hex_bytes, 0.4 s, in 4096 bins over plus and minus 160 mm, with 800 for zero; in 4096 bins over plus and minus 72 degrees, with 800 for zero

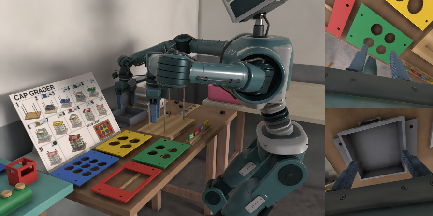R -177 504 1544, 0 100 0, 52 0 86, 92. L -27 423 1138, 0 100 0, 17 0 99, 45. Base. Camera 584, 0 32 95, 100 0 0

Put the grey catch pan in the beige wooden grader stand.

7D07E29C68008008002A3800800800800800800985800800800
